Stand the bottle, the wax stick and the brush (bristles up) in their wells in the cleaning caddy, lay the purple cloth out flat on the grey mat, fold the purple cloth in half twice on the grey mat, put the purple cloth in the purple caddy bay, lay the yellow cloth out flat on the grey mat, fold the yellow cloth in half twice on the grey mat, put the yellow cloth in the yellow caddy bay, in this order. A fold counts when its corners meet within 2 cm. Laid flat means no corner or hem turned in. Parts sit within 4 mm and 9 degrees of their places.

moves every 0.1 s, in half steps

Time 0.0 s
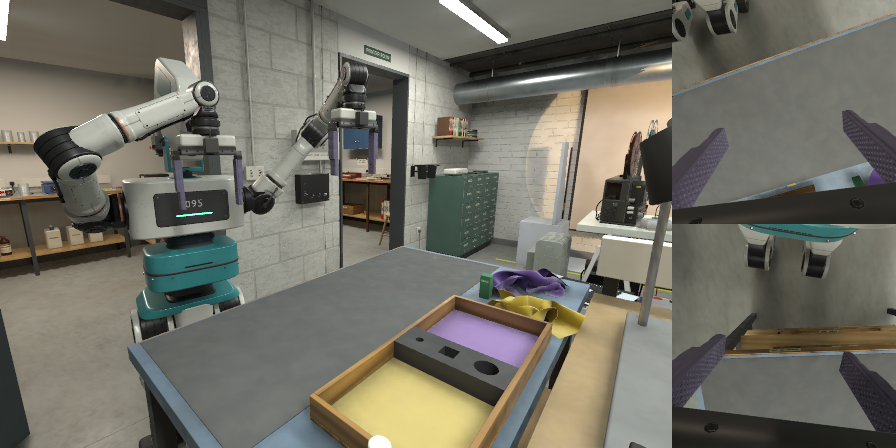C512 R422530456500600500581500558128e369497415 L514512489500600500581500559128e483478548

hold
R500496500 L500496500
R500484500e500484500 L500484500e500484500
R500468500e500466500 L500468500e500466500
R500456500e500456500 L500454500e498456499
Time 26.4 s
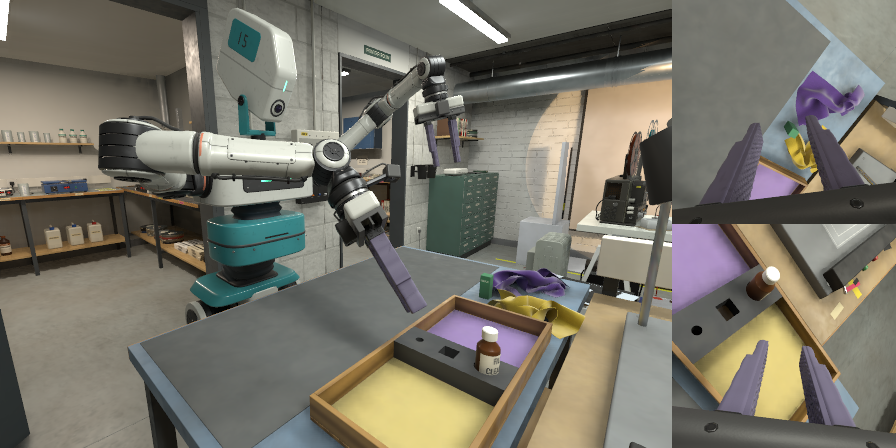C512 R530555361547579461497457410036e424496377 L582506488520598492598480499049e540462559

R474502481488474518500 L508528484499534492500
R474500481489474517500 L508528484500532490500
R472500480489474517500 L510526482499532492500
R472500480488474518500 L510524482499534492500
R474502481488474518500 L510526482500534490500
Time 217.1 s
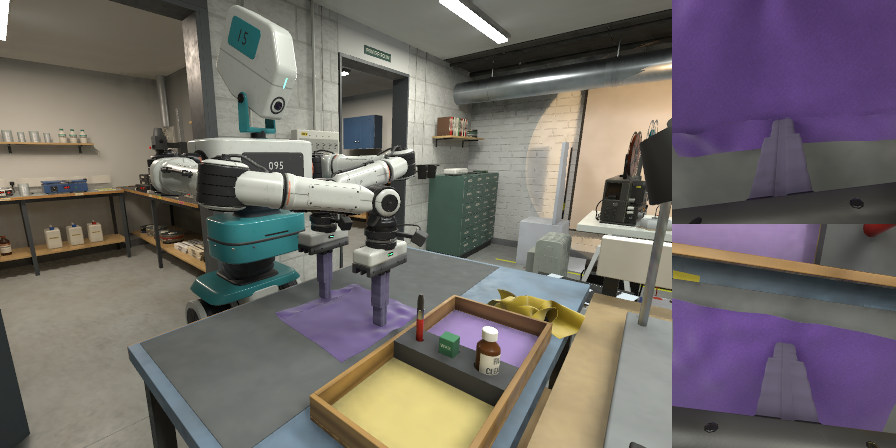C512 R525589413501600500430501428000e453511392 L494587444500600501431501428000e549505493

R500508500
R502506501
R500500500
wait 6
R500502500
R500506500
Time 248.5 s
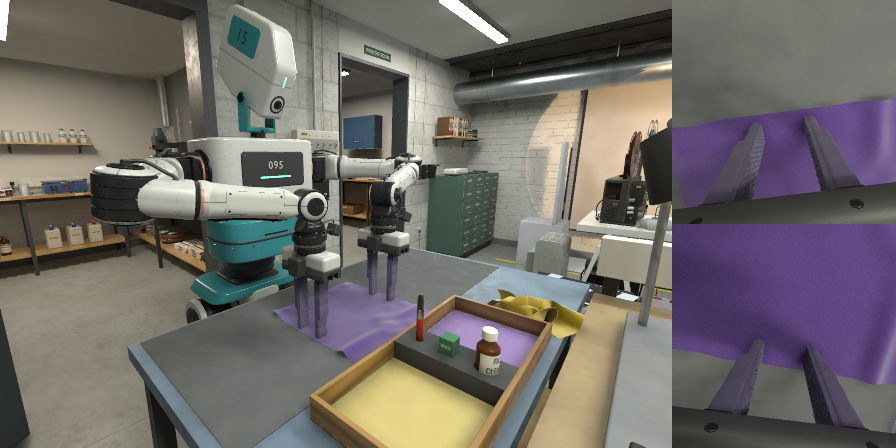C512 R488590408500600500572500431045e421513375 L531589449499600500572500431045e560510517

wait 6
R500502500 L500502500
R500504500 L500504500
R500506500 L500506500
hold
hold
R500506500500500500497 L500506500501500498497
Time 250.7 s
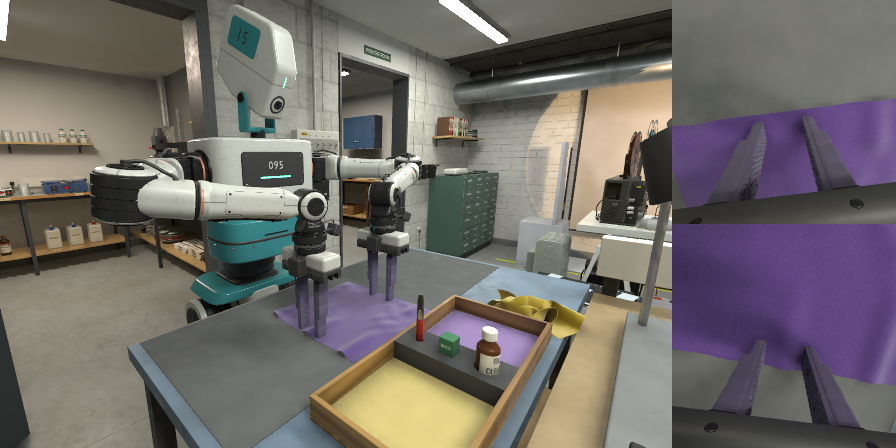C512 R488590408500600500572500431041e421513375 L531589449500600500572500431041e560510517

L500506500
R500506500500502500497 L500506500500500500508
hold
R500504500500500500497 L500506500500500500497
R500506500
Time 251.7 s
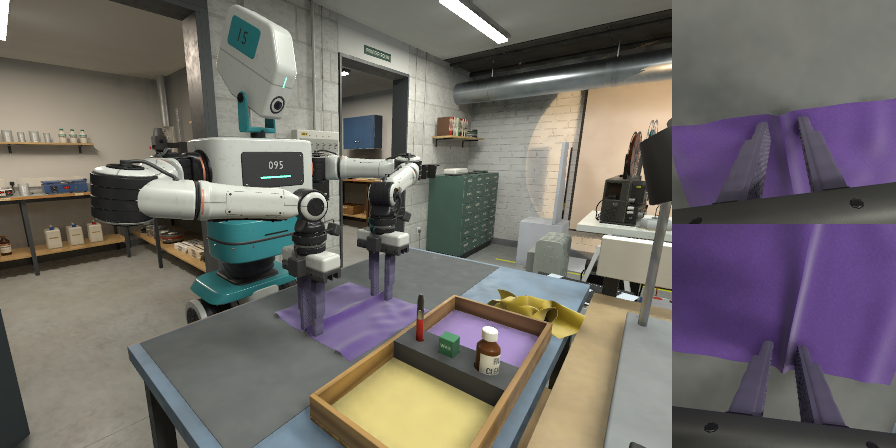C512 R488590408500600500572500430025e421513375 L531589449500600500572500431032e560510517

L500506500500500500497
R500506500500500500497
L500506500500500500497
R500506500500498500497
L501506498500500500497
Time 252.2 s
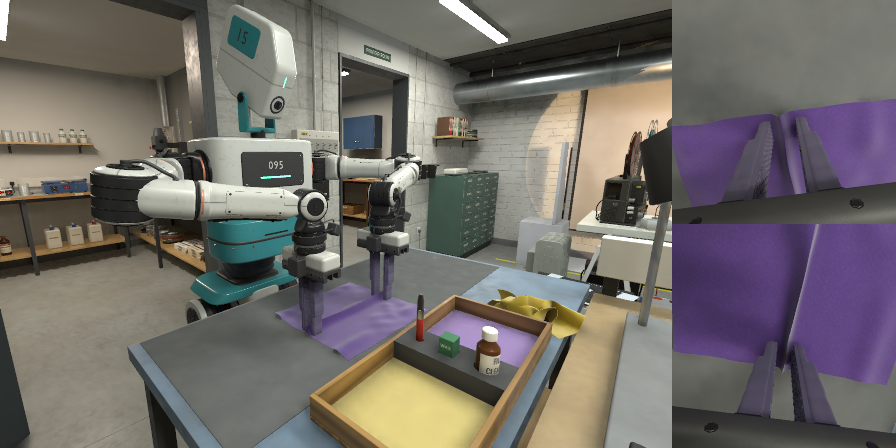C512 R488590408500600500572500430017e421513375 L531589449500600500572500431026e560510517

R500506497500500500497
L500506500500500500497
R500506500500500500497
L500504500500500500497
R500506500502500501497
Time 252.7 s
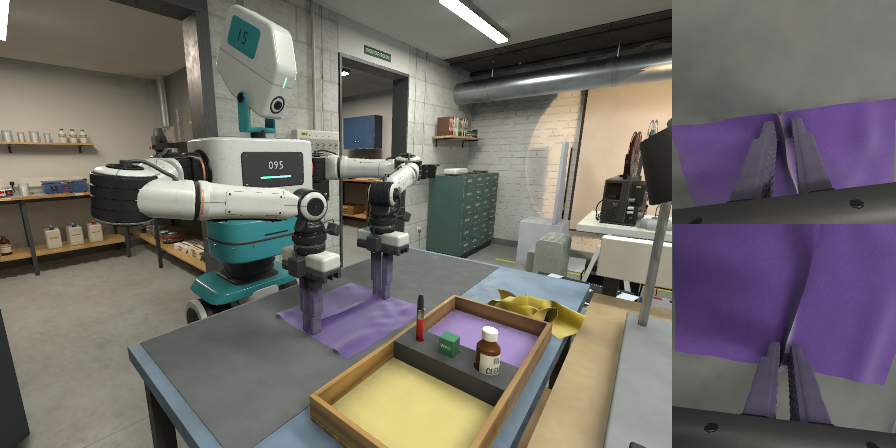C512 R488590408500600500572500430011e421513375 L531589449500600500572500431018e560510517

L500506500500500500497
R498506499500500500497
L500506500502500501497
hold
L502506501500500500497
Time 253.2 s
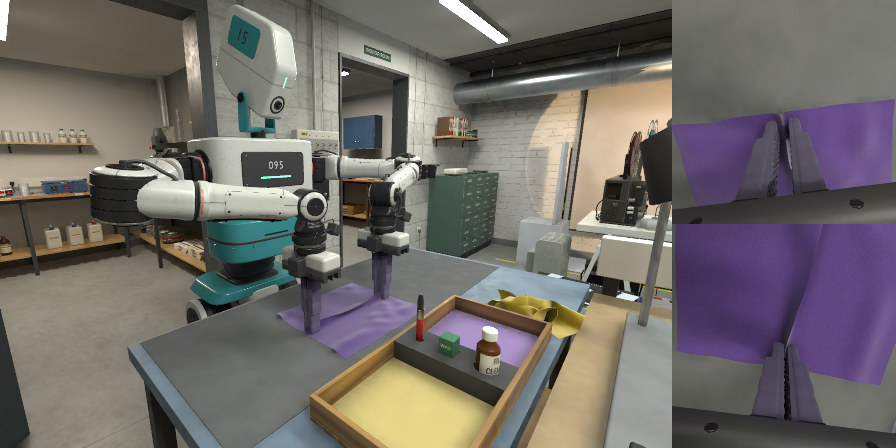C512 R488590408500600501572500430002e421513375 L531589449500600501572501431012e560510517

hold
R498506499499500502508 L500506500500500500497
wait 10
R500508500
hold
R498506499
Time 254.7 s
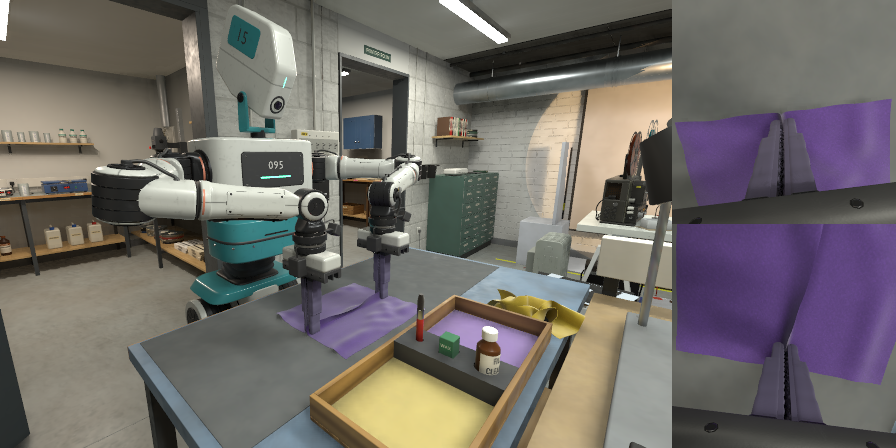C512 R488590408500600500572500430002e421513375 L531589449500600500572500431002e560510517

hold
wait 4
R500502500502500501504 L500500500500500500497
R499496502 L500494500
R499482502500500500500 L500480500
R499468502 L500466503500500500504
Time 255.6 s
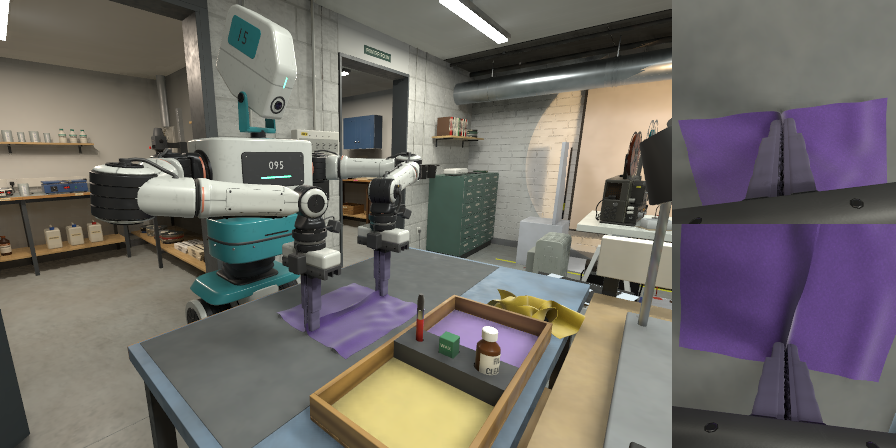C512 R488588408500600501572501430002e421512375 L531587449500600500572500431002e560509517

R496458502 L498456506
R495454503 L494452508
R493450505 L491448511
R492446506 L487446513
R490446510 L486448514
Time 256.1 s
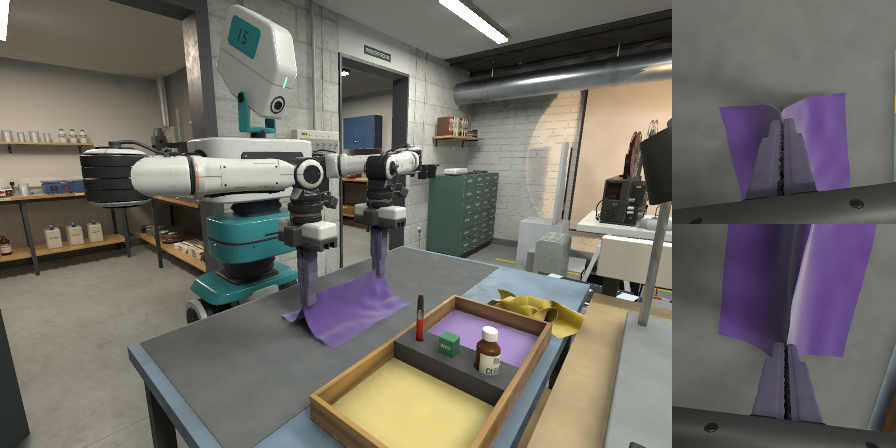C512 R486573409500600500572500430002e419506374 L528572452500600500572500431002e560503520

R486450514 L486452514
R482456516 L483456517e498472509
R481462520 L479458519
R478464524 L477464522
R475466524e494476501 L474470523
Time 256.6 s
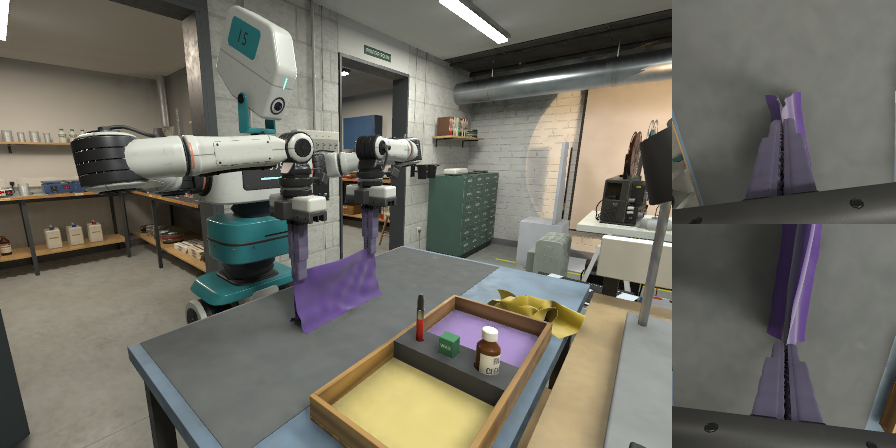C512 R480562415500600500572500430002e417501374 L523561457500600500572500431002e560496522

R477474522 L474476523
R478482521 L475482521
R480490518 L480490518
R483496515 L486496514
R487500510 L488500511
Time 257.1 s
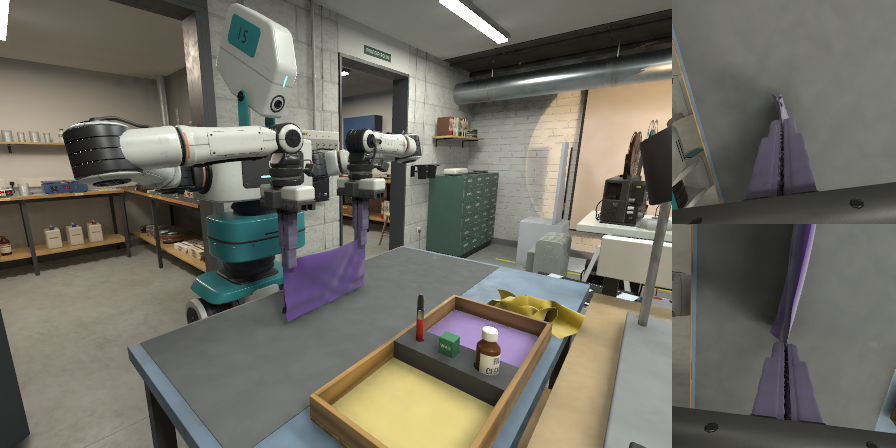C512 R475558420500600500572500430002e416497374 L517557462500600500572500431002e560493524

R493500505 L492500506
hold
hold
hold
hold
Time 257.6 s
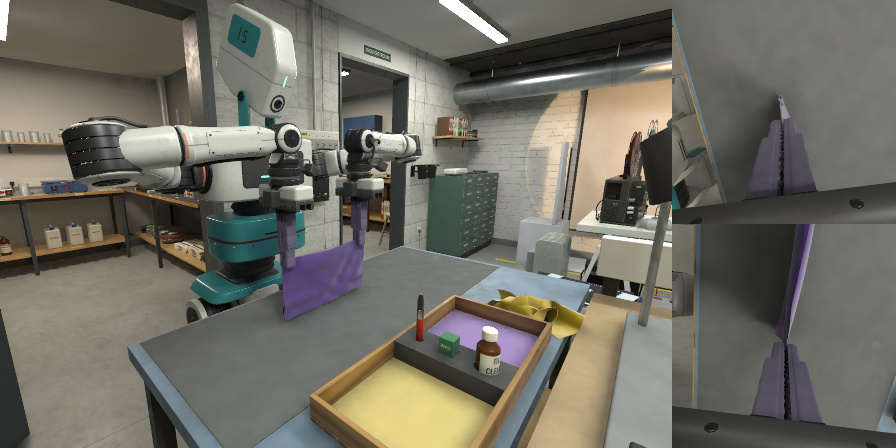C512 R474558420500600501572501430002e415497374 L517557463500600500572500431002e560493524

hold
hold
hold
hold
hold
R504502498 L503502497
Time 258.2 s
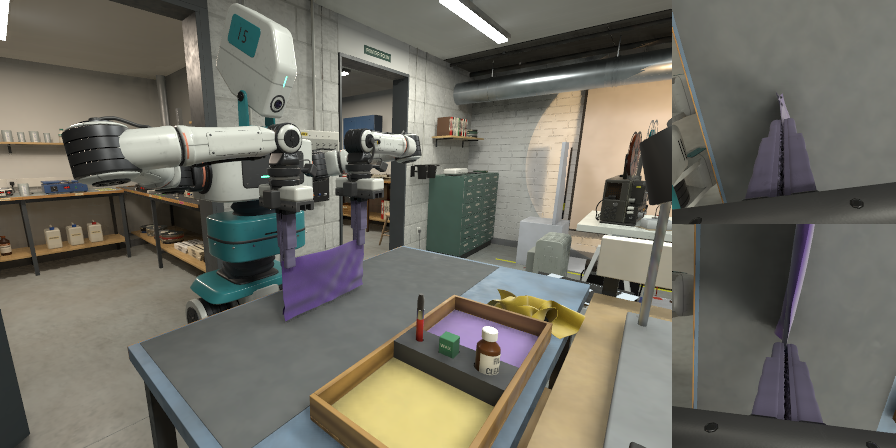C512 R474558420500600500572500430002e415497374 L517557463500600500572500431002e560493524

R507504495 L507504495
R512508489 L510508490
R517510485 L515510484
R522512479 L520510478
R525512476500500500500 L525512476
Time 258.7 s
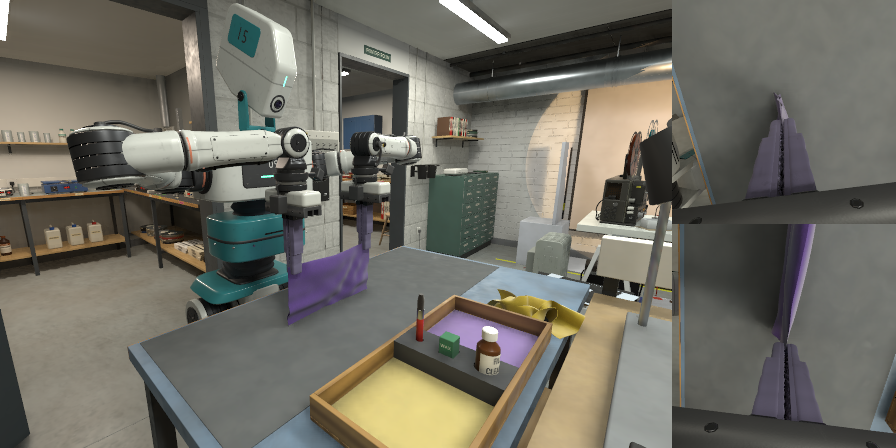C512 R478560417500600501572501430002e417499374 L520559459500600501572500431002e560495523

R525512476 L526514475502498501500
R526510475502500501500 L526514475
R527510473 L527512473500500503500
R527512473502500501500 L527512473
R527514476502500501500 L527512476502500501500
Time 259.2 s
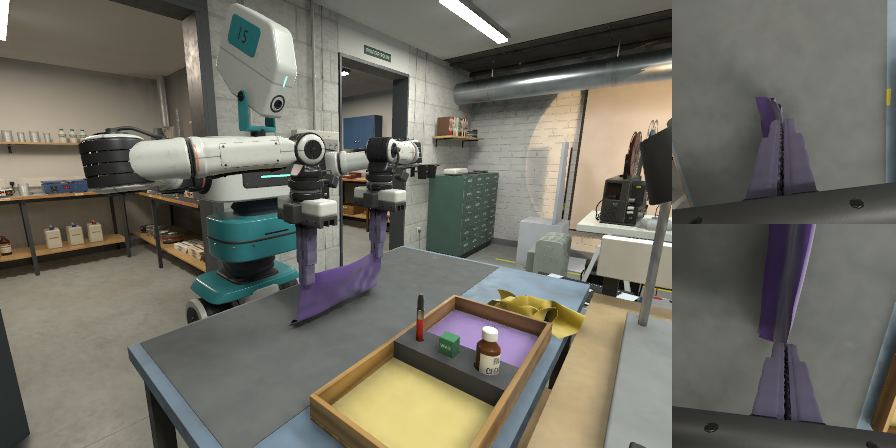C512 R485563410498600502572503430002e420501375 L527563452498600502572503431002e560498519

R527516476503500503500 L527514476503500503500
R527518476503500503500 L525518476505500504500
R525522476505500504500 L523520478505500504500
R522524476505500507500 L523524478505500507500
R522524476505500507500 L523528478505500507500
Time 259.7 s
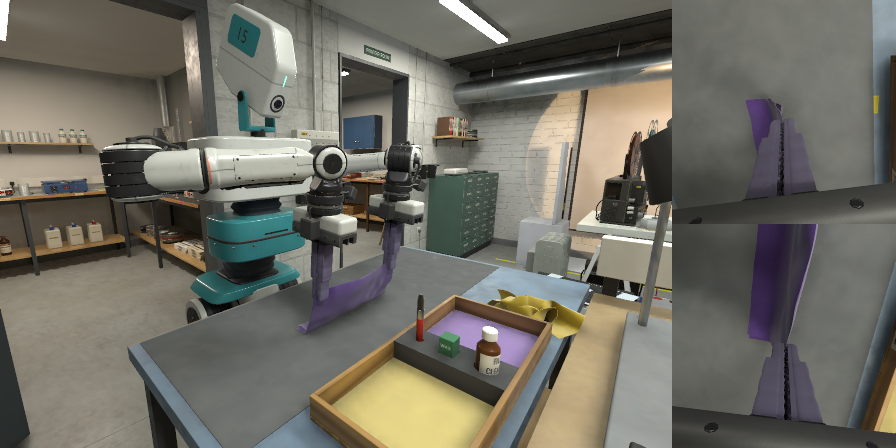C512 R493569402493599507571510431002e425505376 L535569445492599507572511431002e558502514

R523526478505500507500 L522530479506500505500
R521530481508500506500 L522530479508500506500
R520532482508500506500 L519532480506500508500
R520534482505500507500 L518534481505500507500
R518534484505500507500 L518534484506500505500
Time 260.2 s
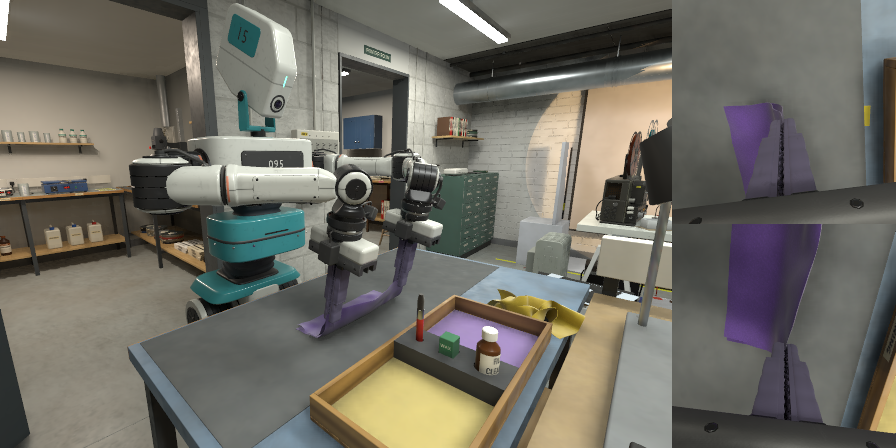C512 R499578397485598514570520432002e433509379 L541578440485598514571520432002e556507506

R515534484506500505500 L517532485506500505500
R513534484505500504500 L514530486503500505500e489512476
R513530487503500503500e520510511 L513528487503500503500
R509524492502500504500 L510524490502500501500
R506518492 L507520495502500501500
